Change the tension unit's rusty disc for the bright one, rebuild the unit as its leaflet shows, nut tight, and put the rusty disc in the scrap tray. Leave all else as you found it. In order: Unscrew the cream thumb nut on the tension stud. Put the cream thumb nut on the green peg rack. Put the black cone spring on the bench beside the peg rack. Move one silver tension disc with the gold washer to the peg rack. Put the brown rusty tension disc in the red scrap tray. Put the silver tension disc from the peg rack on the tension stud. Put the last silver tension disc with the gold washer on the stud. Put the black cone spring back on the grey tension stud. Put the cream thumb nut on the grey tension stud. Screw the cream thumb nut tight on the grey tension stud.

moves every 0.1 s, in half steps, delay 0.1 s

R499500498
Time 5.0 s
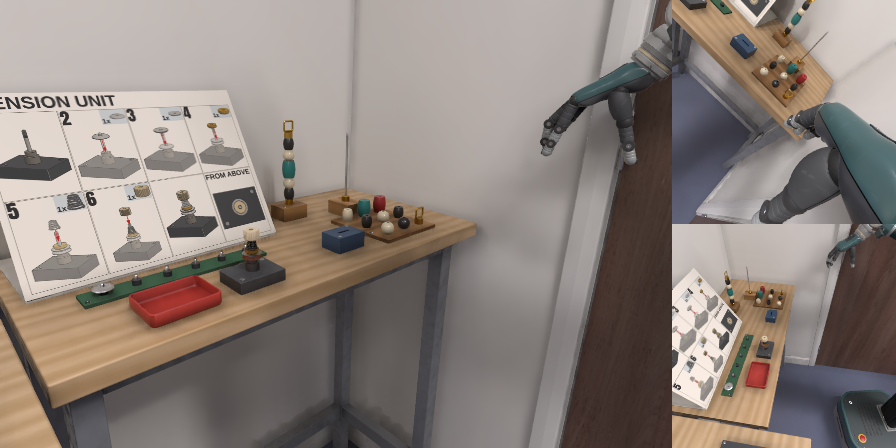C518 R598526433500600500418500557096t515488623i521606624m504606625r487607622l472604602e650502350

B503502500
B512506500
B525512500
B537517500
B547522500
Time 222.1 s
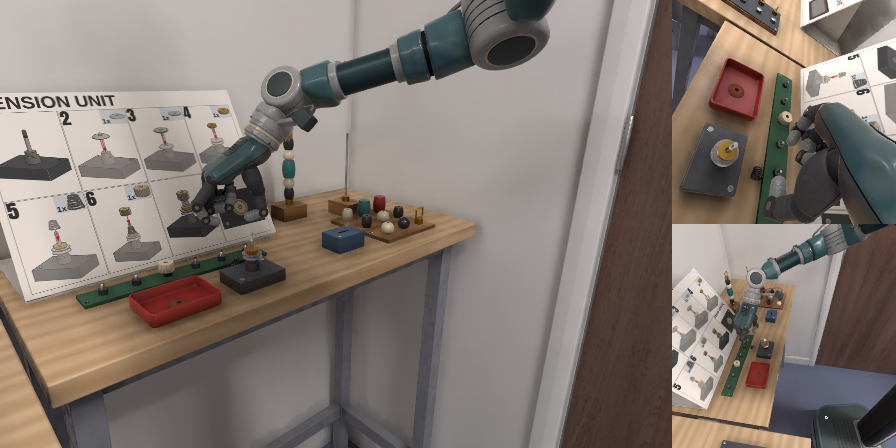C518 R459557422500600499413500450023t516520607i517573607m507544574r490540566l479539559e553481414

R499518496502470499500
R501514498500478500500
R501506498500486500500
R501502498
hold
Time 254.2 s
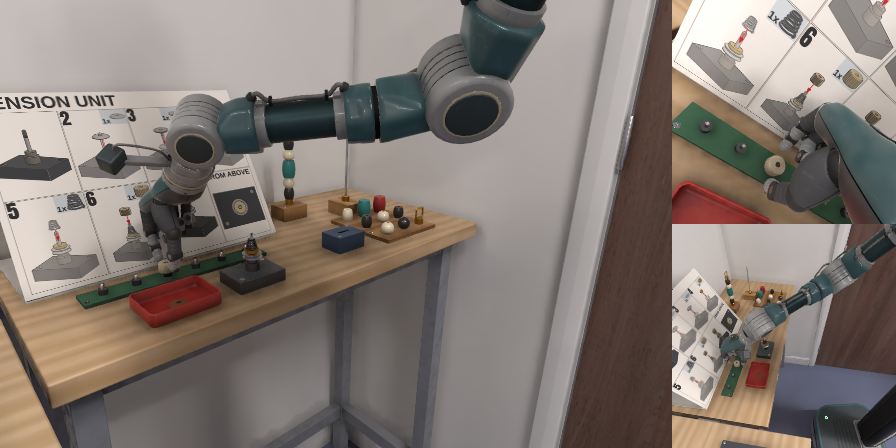C518 R436566411500600499431501572022t515521625i515572625m507543574r491540566l478539560e535502391

R501508498
R501504498
hold
hold
hold
Rt500507500i500495500
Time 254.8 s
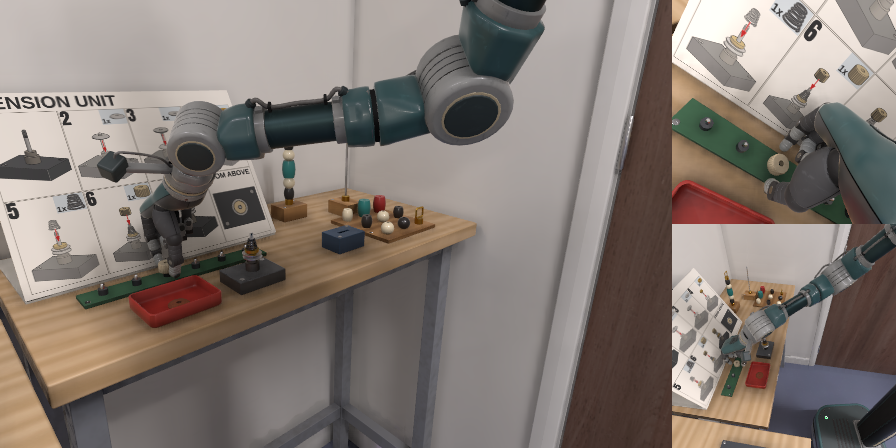C518 R436568412500600499431501572022t515521625i515572625m507543574r491540566l478539560e535502390

hold
Ri500495500
Rt500505500i500495500
Rt500505500i500495500
Rt500505500i500495500
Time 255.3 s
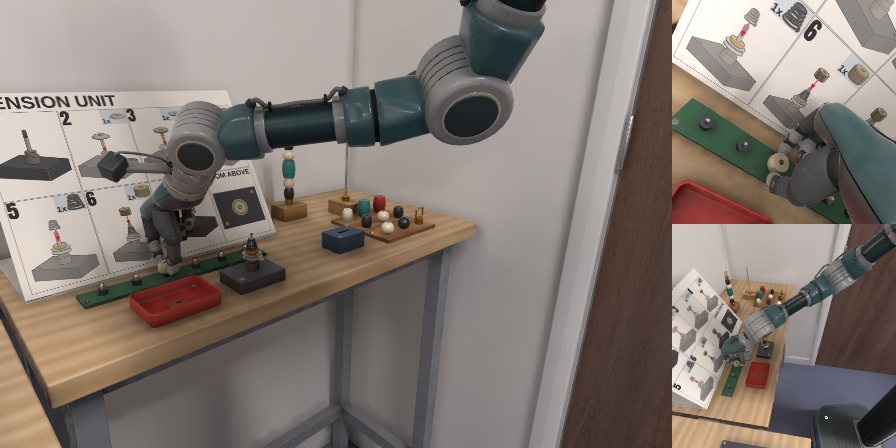C518 R436568412500600499431501572011t515529625i515566626m507543574r491540566l478539560e535502390

Rt500500499
Rt500505498i500495498m500500499r500500499l501500499
Rt501508497i501492497m500500497r500500497l501500497
Rt501509498i501493498
Rm500500497r500500497
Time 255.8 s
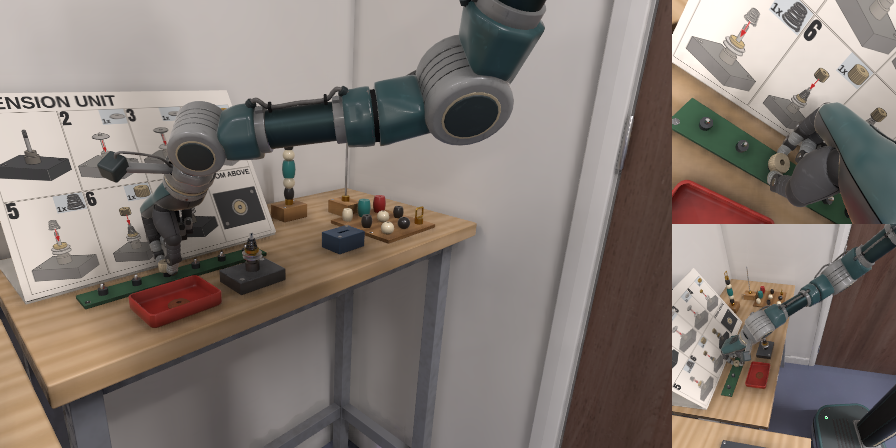C518 R436568412500600499431501572008t515530624i515563625m507543573r491540564l479539558e535502390

Rm500500497r499500497l500500498
Rm500500497l500500498
Rm500500497r500500497l500500498
Rm500500497r500501497l500501498
hold
R499496498m500500497l500501498
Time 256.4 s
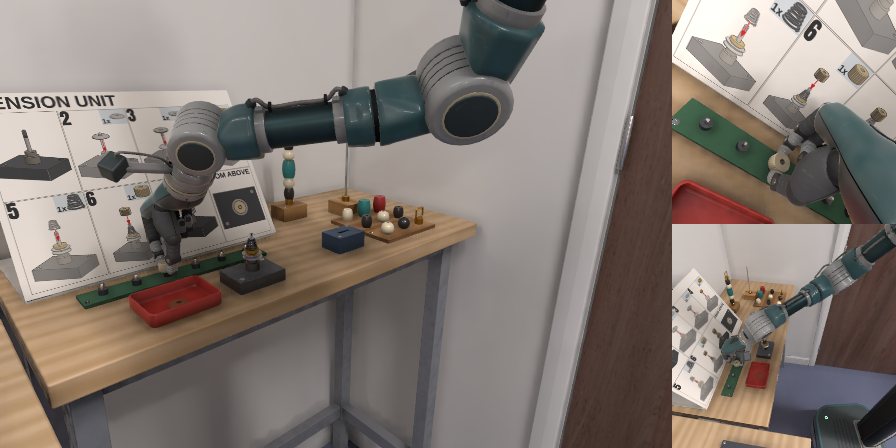C518 R436568412500600499431501572008t515531624i515563625m507543568r490540560l479539555e535502390

R499492496
R499488496t500507498m500501498r500501499l500501499
R499486496
R501482498
R504480499
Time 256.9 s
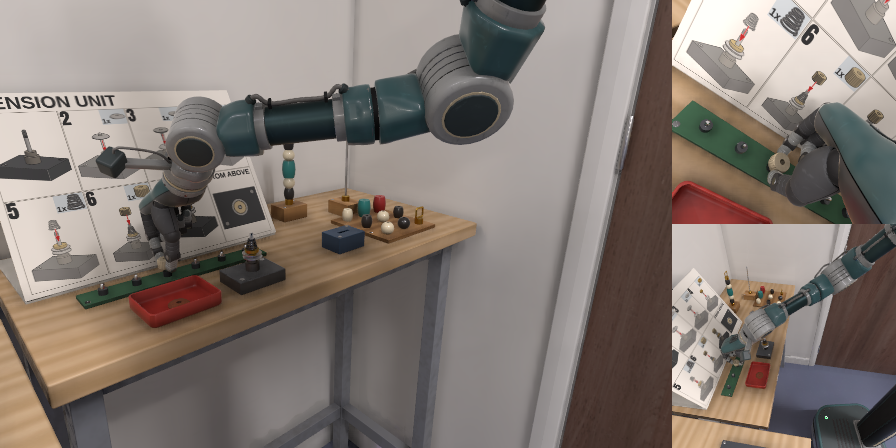C518 R436566411500600499431501572008t515531624i515563625m507544564r490542558l478541552e535502391

R510478497
R513476496
R519472495
R525470493
R531470493
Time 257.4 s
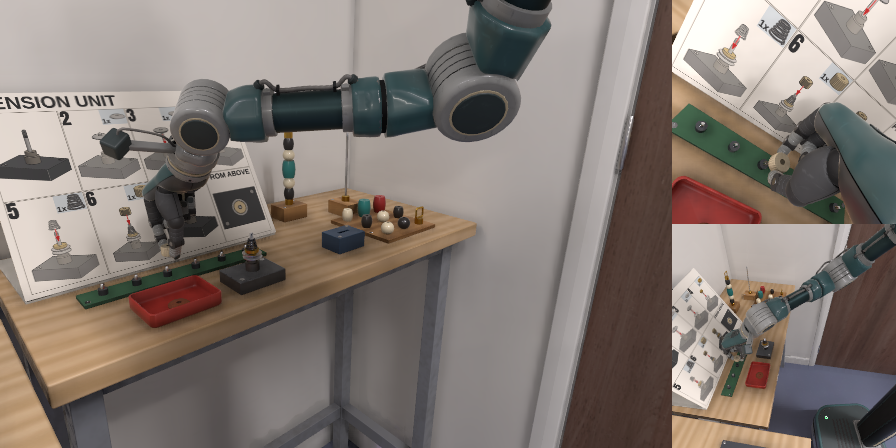C518 R438560411500600499431501572008t514531624i515563625m507544564r490542558l478541552e539502393

R534468495
R536466496
R539464498e537486521
R541466497
R543472496
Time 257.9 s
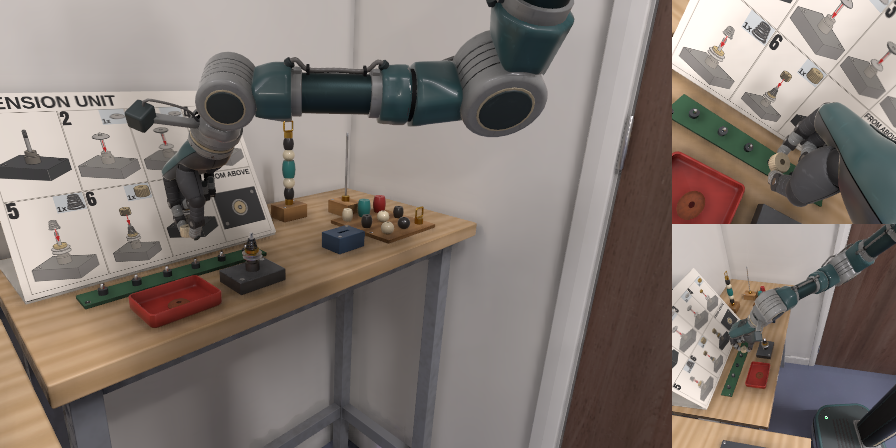C518 R447552411500600499431501572008t514531624i515563625m507544564r490542558l478541552e548500396

R544482494
R548490495
R549498497
R545498498
R539498498t502507499
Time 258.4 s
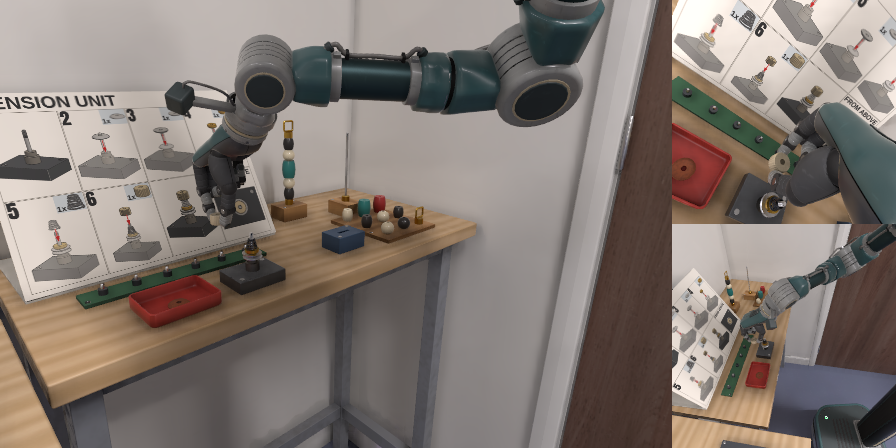C518 R458548411500600499431501572008t514531624i515563625m507544564r490542558l478541552e559497399

R536500496
R531500498
R526502497
R518506497
R512512497
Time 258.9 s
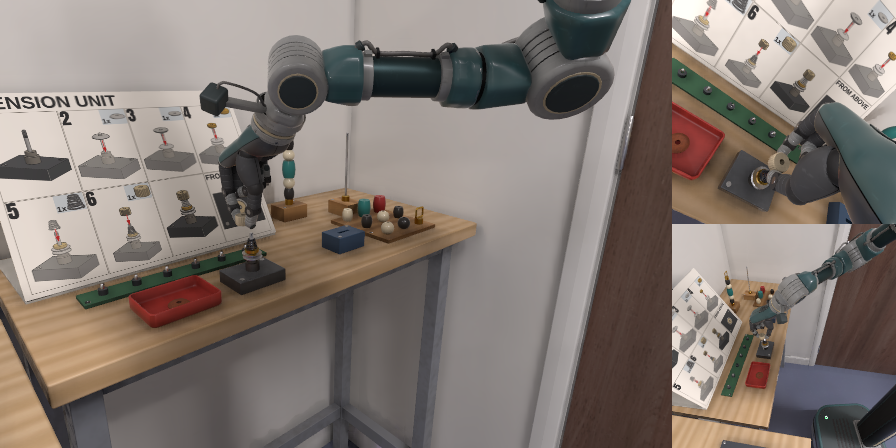C518 R467548411500600499431501572008t516531625i515563625m507544564r490542558l478541552e567495400

R506510498
R503508497
R501504498
hold
hold
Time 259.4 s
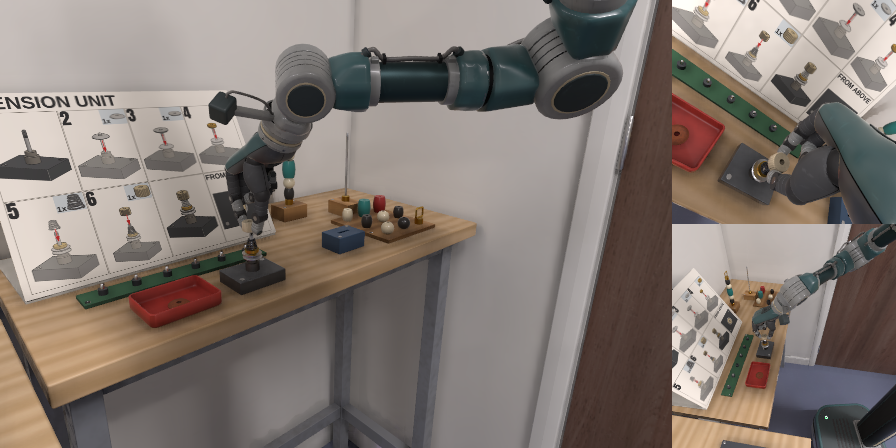C518 R468551411500600499431501572008t516531625i515563625m507544564r490542558l478541552e569495400

hold
Rt500507498
R501500498
R502500499502500501500
R504502499e505494505
hold
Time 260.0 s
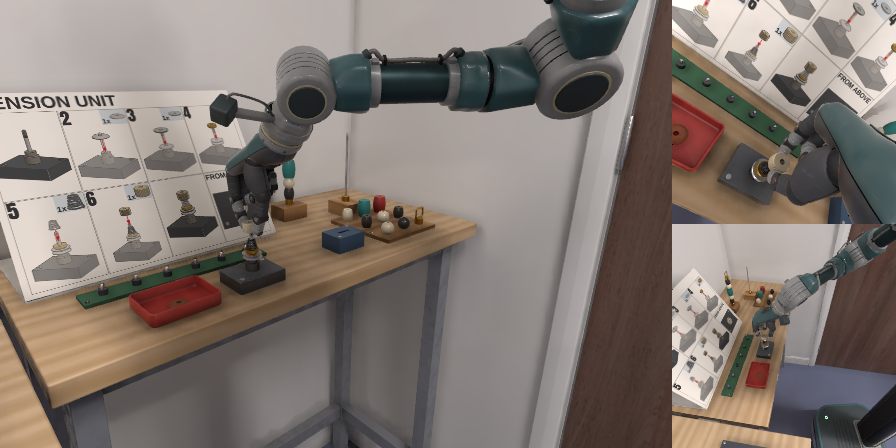C518 R468551411500600500431500572008t515531624i515563625m507544564r490542558l478541552e569495399

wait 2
R499500498
hold
R499500498
R499500498
R499502498
R499502496
R499502496
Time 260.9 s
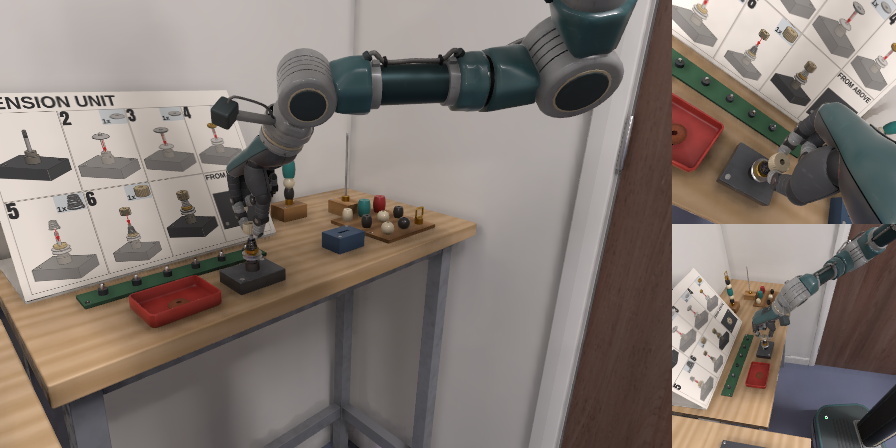C518 R468552411500600500431500572008t515531624i515563625m507544564r490542558l478541552e569495400

R501502496
R501504496
R501504498
R501504498
R499502498
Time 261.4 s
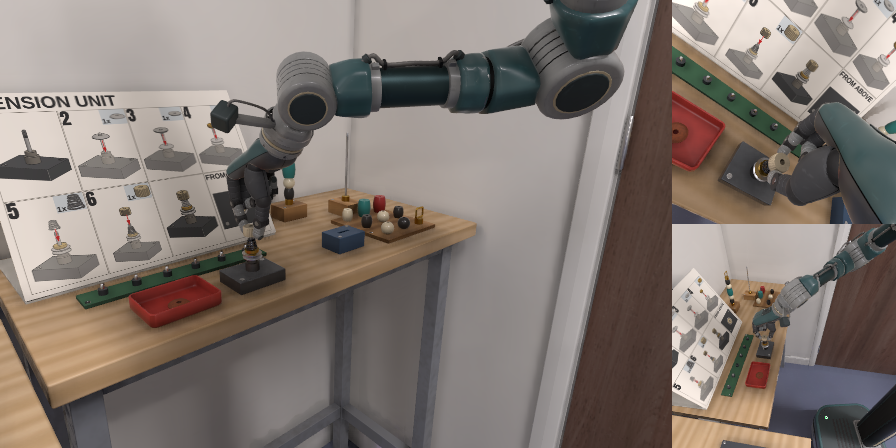C518 R468553411500600500431500572008t515531624i515563625m507544564r490542558l478541552e569495400

hold
R499500498
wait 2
Rt501512497i502489497
Rt502517495i503484494r500501499
Rm500500499l500500499
Rt501518494i502483494
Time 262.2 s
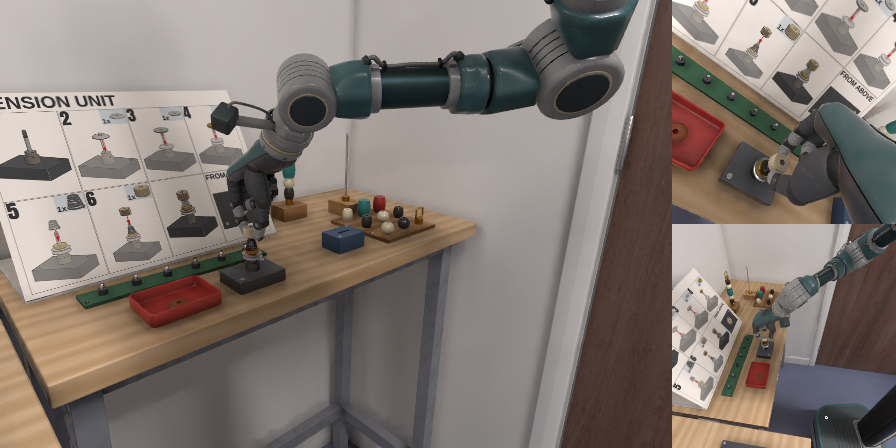C518 R468553411500600500431500572008t515530624i516562625m507544564r490542558l478541552e569495399

Ri502484495r499501499
Rm500501499
hold
Rt501506498i501493498m500500501r500499501l500500501
Rt500496500i500504500m500499503r501499502l500499502
Rt499495500i502504500m500499504r501499503
Rt493498500i506503500l501499502
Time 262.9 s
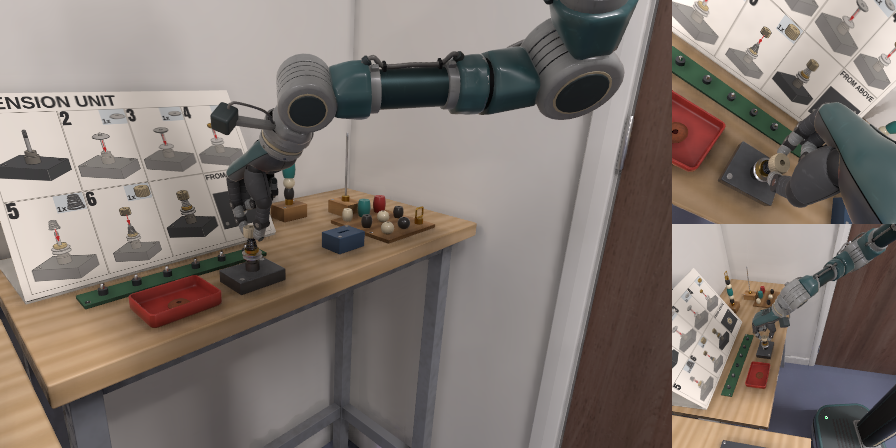C518 R468553411500600500431500572011t515528624i515564625m507544565r490542558l478541553e569495399

Rt489502500i511498500m500500502r500500502l501500502
Rt486506500i512494500m500500502r500500502
Rt491508500i508493500
Rt499509500i501492499m500500502l500500501
Rt508512499i496488497r500500501
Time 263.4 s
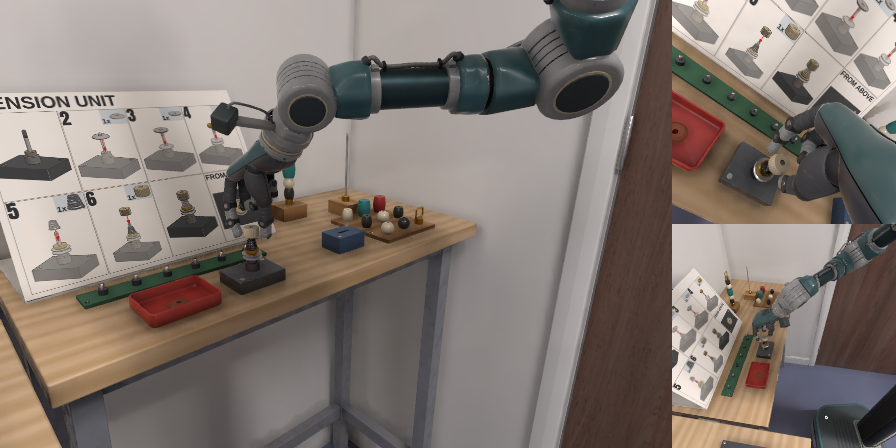C518 R468553411500600500431500572004t500533624i529560625m507544568r490542561l478540555e569495399

Rt511513498i493486495l500500501
Rt512508499i494490496
Rt512508499r500500501
Rt513508498i495490496m500500501
Ri495490495
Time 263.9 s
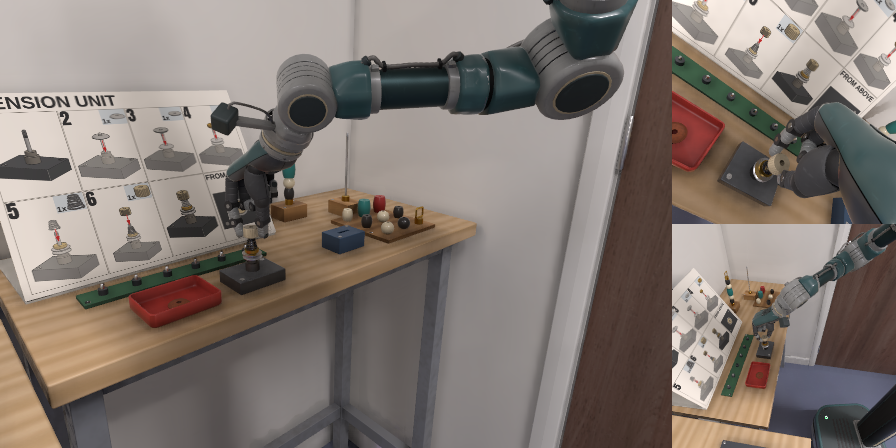C518 R468553411500600500431500572002t504535625i526558625m507544569r490542562l478540556e569495399

Rt512511496i494489495
Rt512512496l500500501
Rt511513495i495487495
Rt510514495
Rt508515495
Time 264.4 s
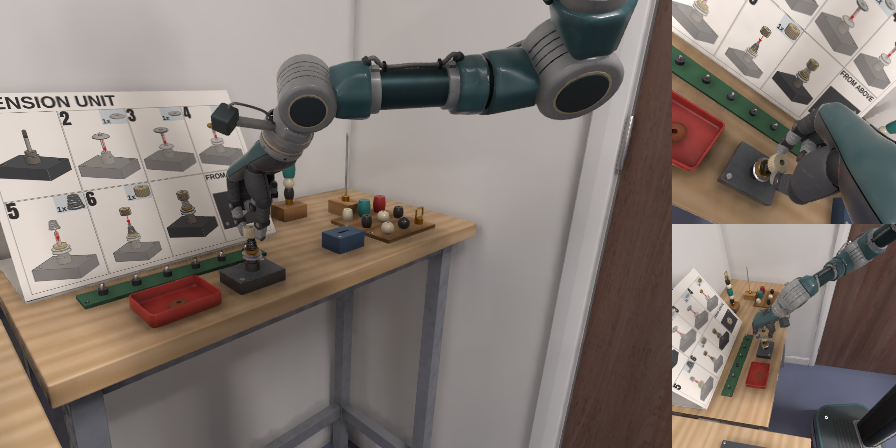C518 R468553411500600500431500572007t513531625i517562625m507544570r490542563l478540557e569495399

Rt502500500i499501500
Rt501496500i500504500
Rt500496500i499505500
Rt496497500i503503500
Rt490501500i509500500
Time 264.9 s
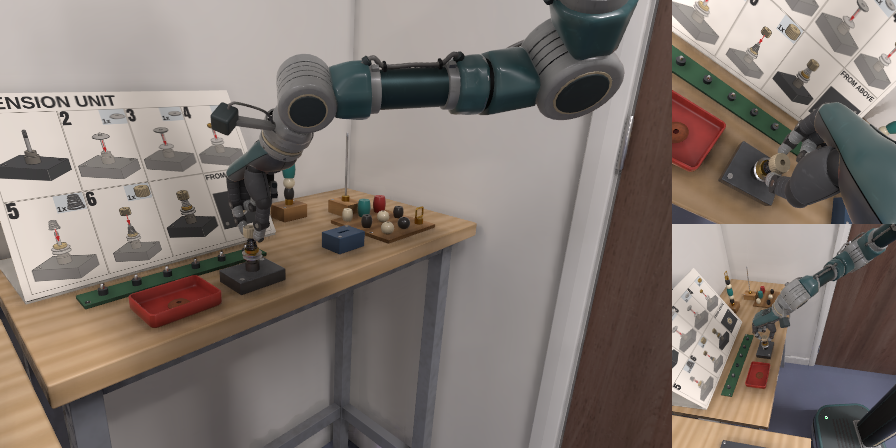C518 R468553411500600500430500572013t516527625i515566625m507544570r490542563l478540557e569495399

Rt485505500i513495500
Rt487507500i512493500
Rt495509499i505492499
Rt505511499i498489498
Rt510514498i493486496
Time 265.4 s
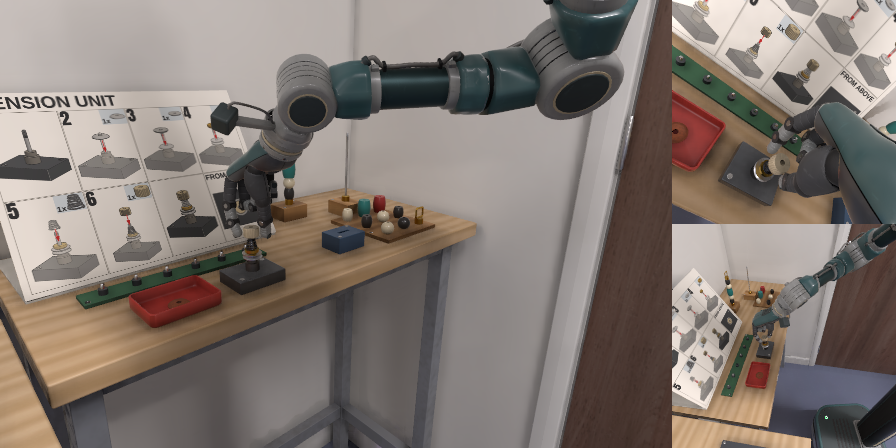C518 R468553411500600500431500572002t500534624i529559625m507544570r490542563l478540557e569495399

Rt513509499i494490497
hold
Ri495491496
Rt512509498i495490496
Rt512510497i494490495
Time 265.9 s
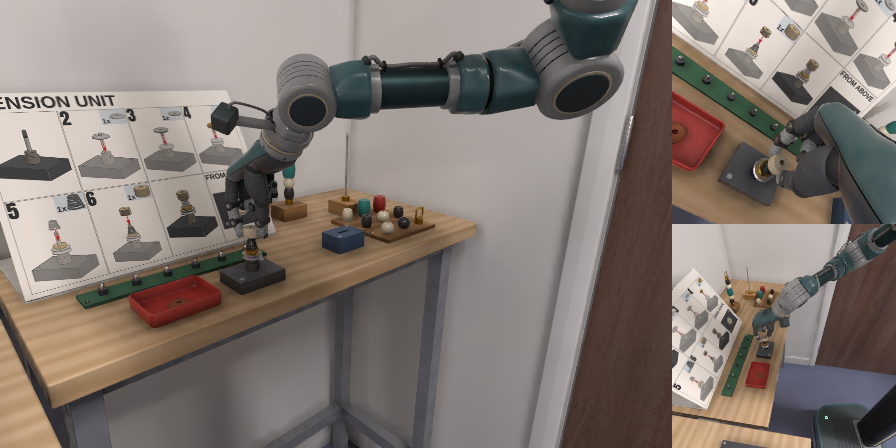C518 R468553411500600500431500572002t504534625i525558625m507544570r490542563l478540557e569495399

Rt513511496
Rt513513496i495488495
Rt511514495i496487495
Rt510515495
Rt504500499i498500500
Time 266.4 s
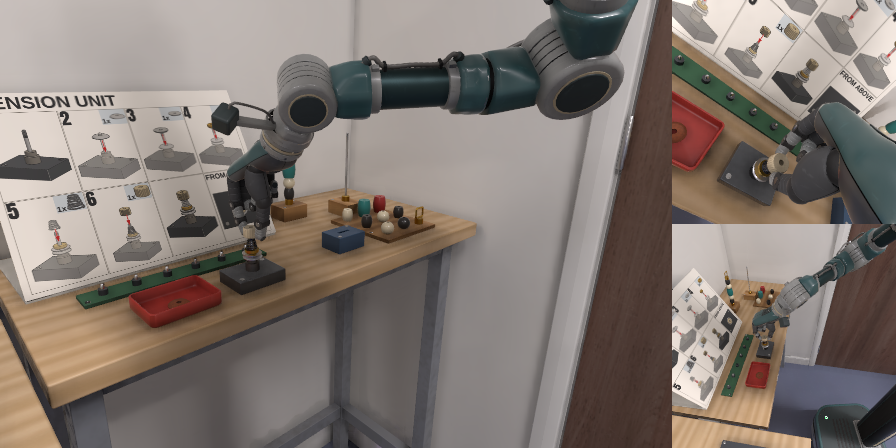C518 R468553411500600500431500572008t513530625i516562625m507544570r490542563l478540557e569495399

Rt502498500i500503500
Rt500496500i499505500
Rt498497500i501503500
Rt492499500i506501500
Rt487503500i512497500
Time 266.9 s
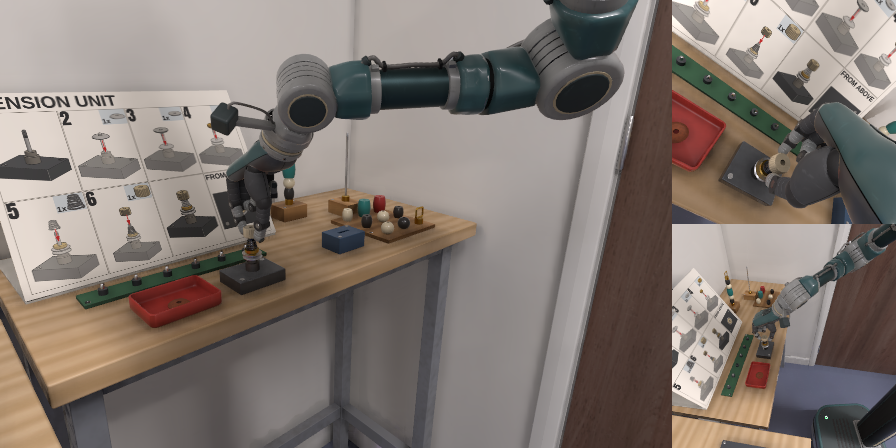C518 R468553411500600500430500572014t515526625i516566625m507544570r490542563l478540557e569495399

Rt486507500i513493500
Rt491508499i508492499
Rt501511499i501490498
Rt509513498i495488496
Rt511513498i493487496
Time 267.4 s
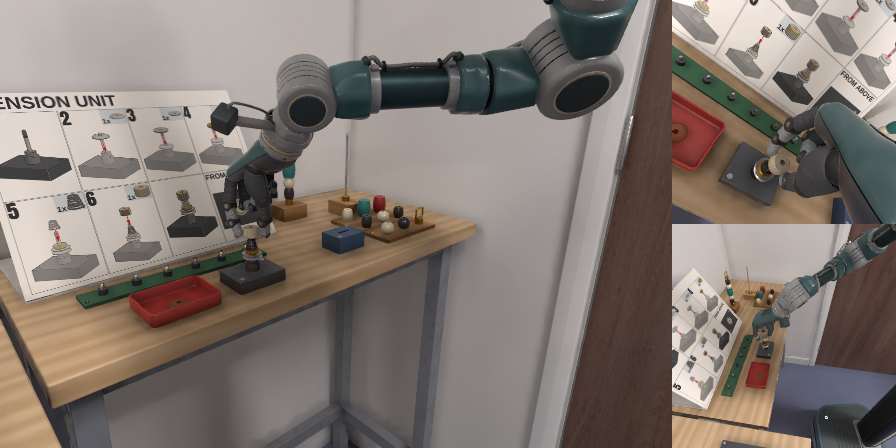C518 R468553411500600500431500572000t501536624i529557624m507544570r490542563l478540557e569495399

Rt512508499i494491497
hold
Rt513508498i495491496
Ri495490495
R501500496t512511496i494490495
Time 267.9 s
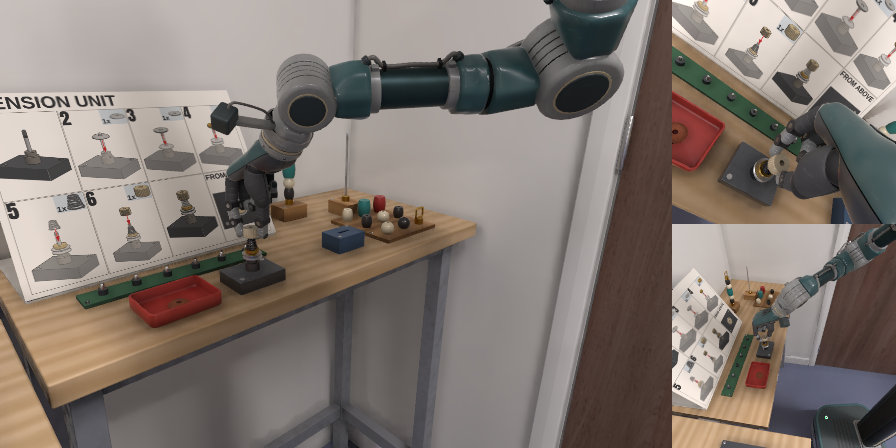C518 R468553411500600500431500572003t505533625i525558625m507544570r490542563l478540557e569495399

Rt512513496i494489495
Rt512514495
hold
Rt509516495i500486496
Rt503499500i498501500
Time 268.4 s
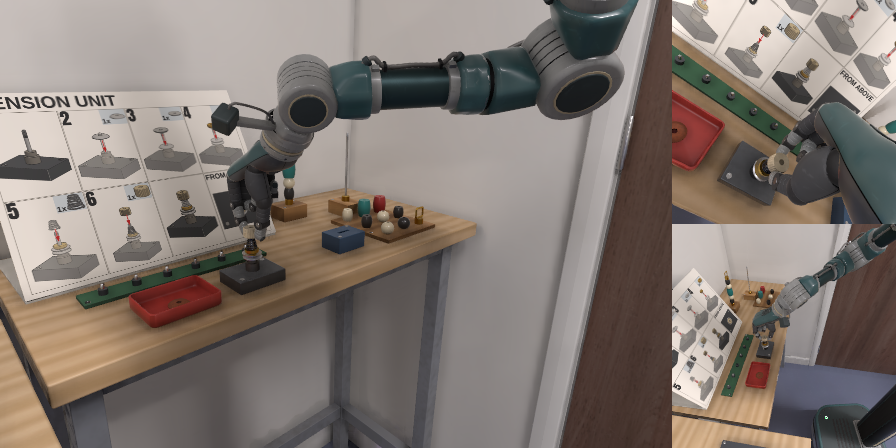C518 R469553411500600500431500572008t514530625i516562625m507544570r490542563l478540557e569495399

Rt502496500i499504500
Rt500496500
Rt495498500i504502500
Rt489502500i510499500
Rt485506500i513495500
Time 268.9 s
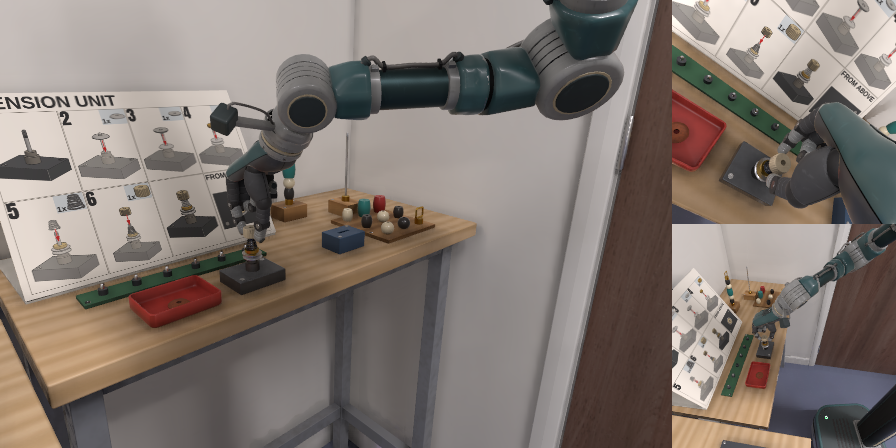C518 R468553411500600500430500572014t513527625i517566625m507544570r490542563l478540557e569495399

Rt489508499i511493499
Rt497509499i504491499
Rt506511499i497489498
Rt511513498i493486496
Rt512508500i494490497
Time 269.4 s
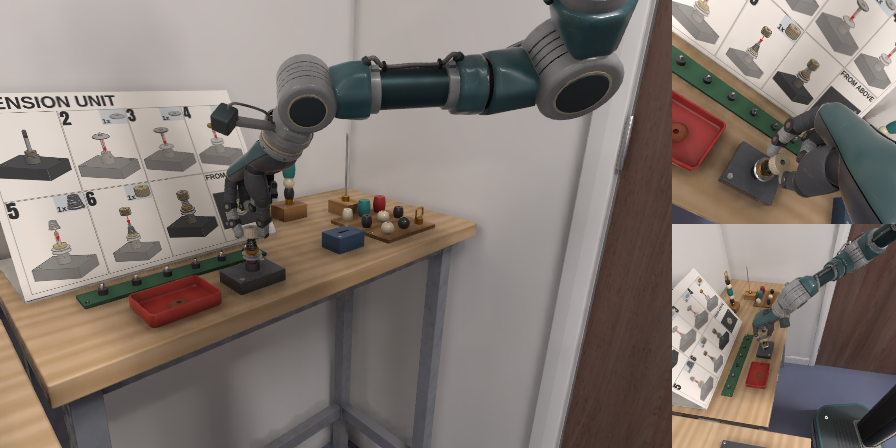C518 R468553411500600500431500572000t502536624i528556625m507544570r490542563l478540557e569495399

Rt512508499
Ri495491496
Rt511509497i494490495
Rt512510497i494490495
Rt512512496i494489495
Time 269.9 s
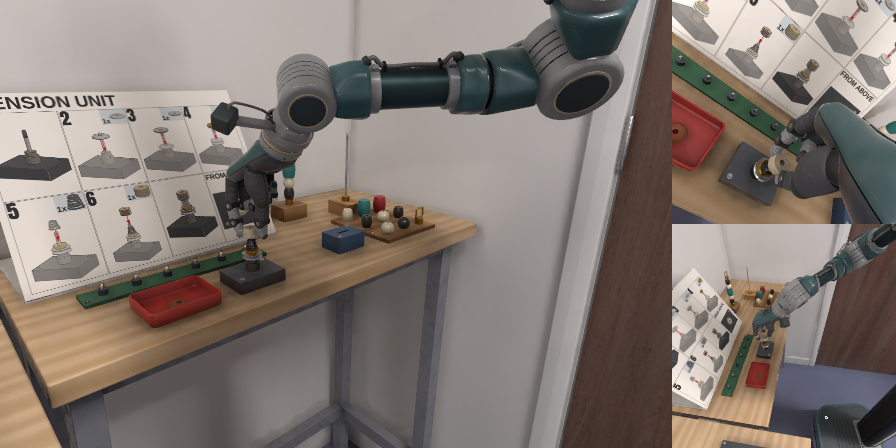C518 R468553411500600500431500572004t506533625i524559625m507544570r490542563l478540557e569495399

Rt511513495i495488495
Rt510514495
Rt509515495
Rt503500500i498501500
Rt502497500i499504500
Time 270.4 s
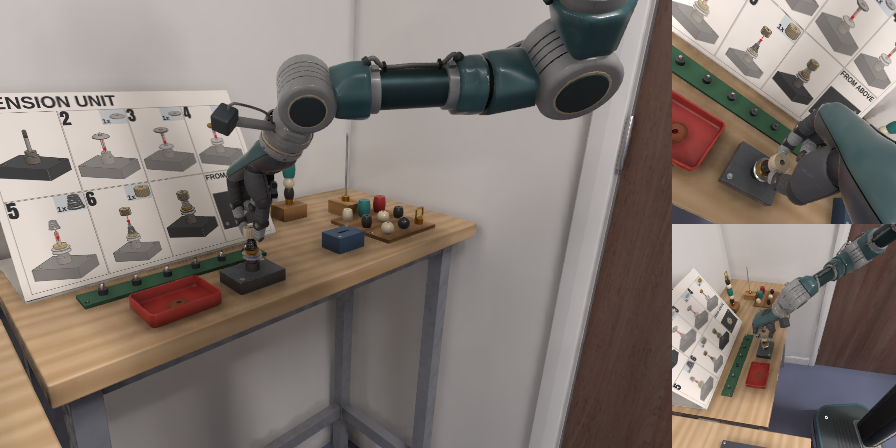C518 R468553411500600500431500572008t515530625i516562625m507544570r490542563l478540557e569495399

Rt501496500i499504500
Rt497497499i502503499
Rt491500500i508500500
Rt486504500i513496500
Rt487507500i513493500
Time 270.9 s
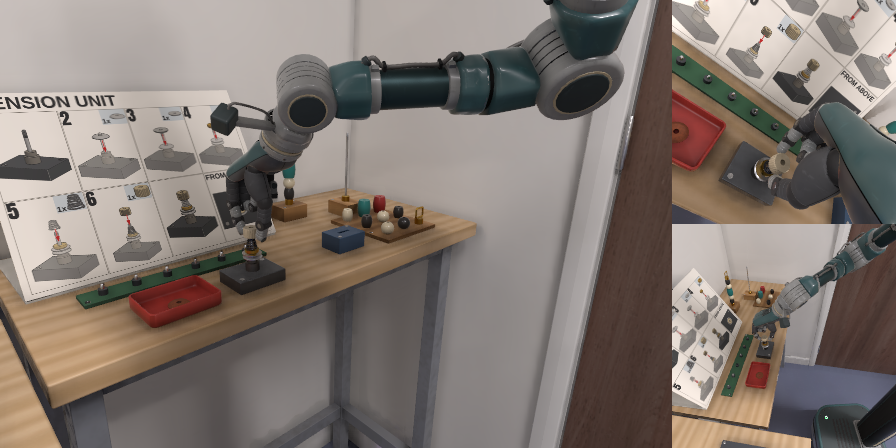C518 R468553411500600500431500572014t510527625i520566625m507544570r490542563l478540557e569495399

Rt493509499i506492499
Rt502511499i498490498
Rt509513499i493487497
Rt511513498i493487496
Rt512508499i495490497
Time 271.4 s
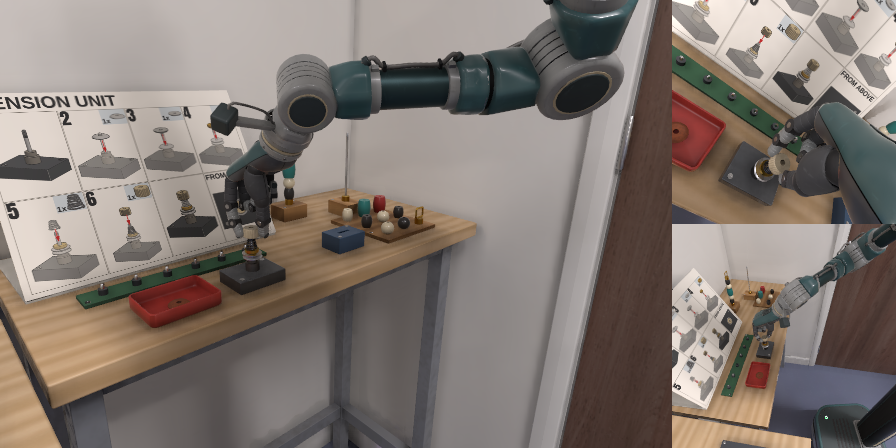C518 R468553411500600500431500572000t502536624i527557625m507544570r490542563l478540557e569495399

Rt512508498i495491496
Rt512509498
Rt512510497i495490495
Rt511512496i495489495
Rt511513496i495488495
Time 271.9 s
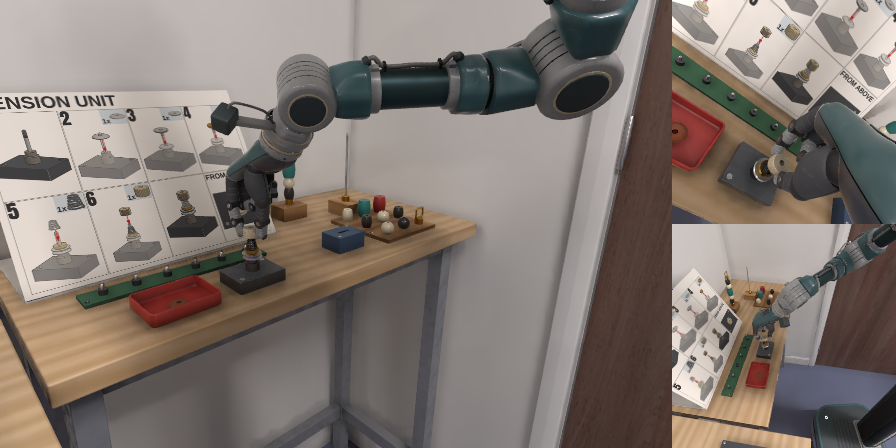C518 R468553411500600500431500572005t508532625i523560625m507544570r490542563l478540557e569495399

Rt510514495i496487495
Rt509515495
hold
Rt502498499i499502500
Rt501495499i499505500
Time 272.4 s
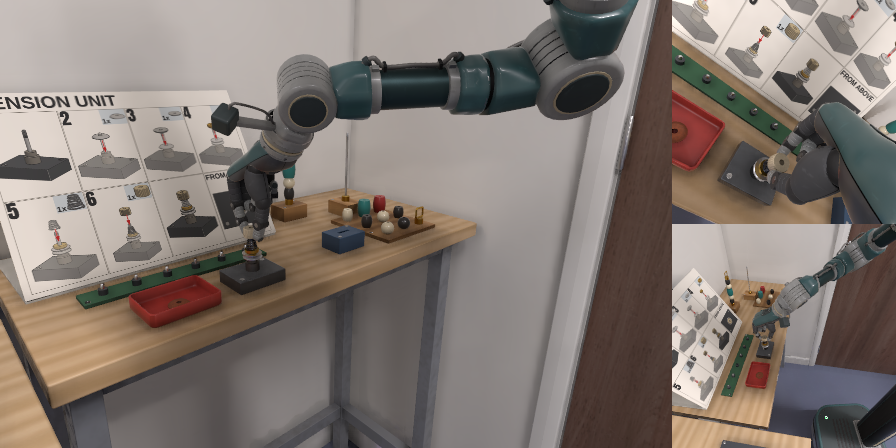C518 R468553411500600500431500572008t516531625i515562625m507544570r490542563l478540557e569495399

Rt499496500i500504500
Rt493498500i505502500
Rt487502500i511498500
Rt485506500i513494500
Rt490508500i510493500
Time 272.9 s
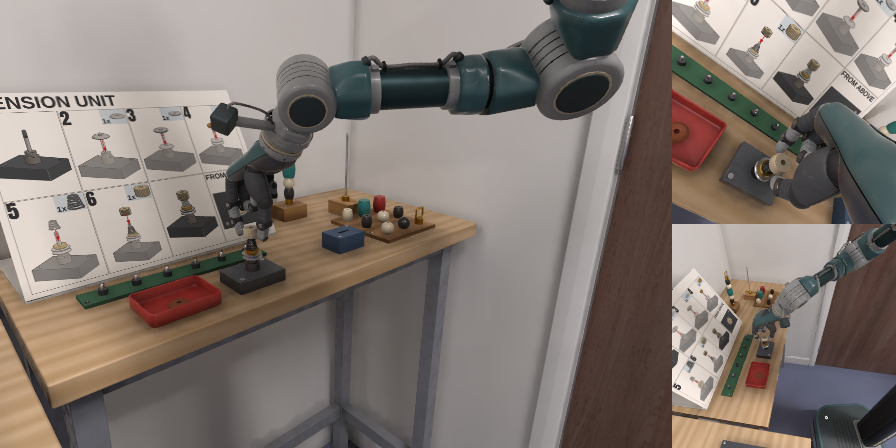C518 R468553411500600500430500572012t507527624i523565625m507544570r490542563l478540557e569495399

Rt499510500i502491499
Rt508513499i496488497
Rt511514498i493486495
Rt512508499i494490496
Rt512508499
